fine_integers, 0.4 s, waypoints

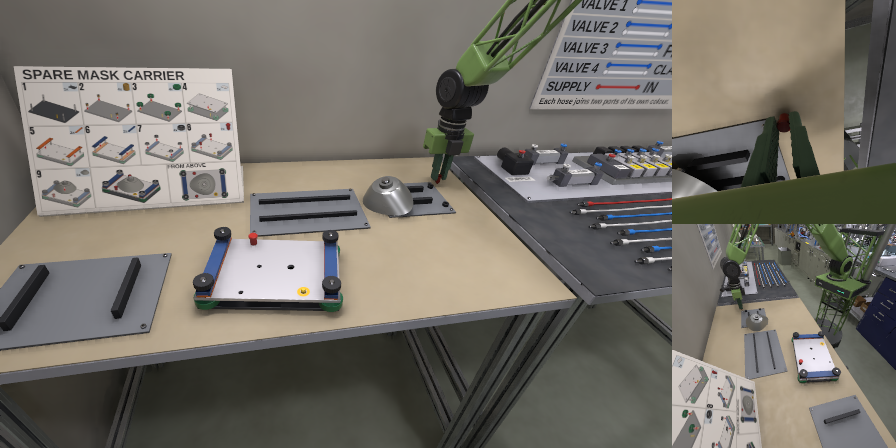R 899 -141 12, 0 0 -100, -41 -91 0, 15. Base. Camera 413 604 446, 63 -51 -58, -60 -80 6
89928,-14097,1163,-30692,6511,52,1546,0,0,0

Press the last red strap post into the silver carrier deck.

89952,-14001,2262,-30693,6512,50,0,4,4,0
